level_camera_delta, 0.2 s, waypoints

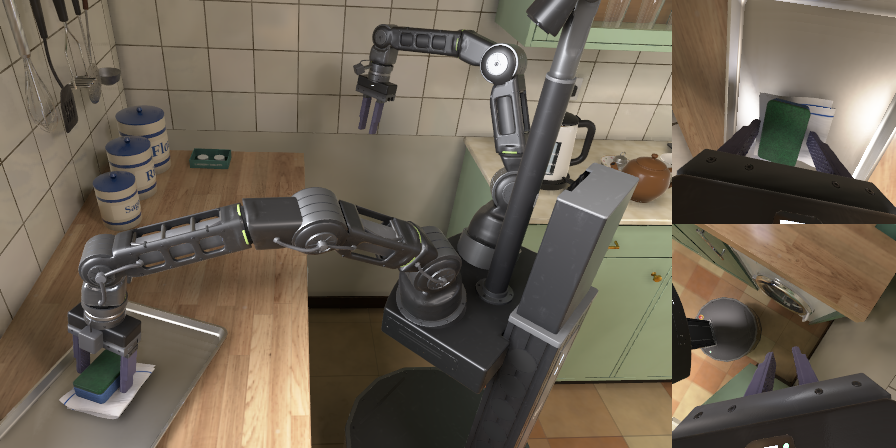R 130 649 1422, -13 98 -12, -74 -1 67, 30. L -379 787 608, -18 98 -6, 94 15 -32, 80. Camera 824, 3 58 82, 100 -5 0

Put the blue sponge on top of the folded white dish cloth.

R500500500 L504478502
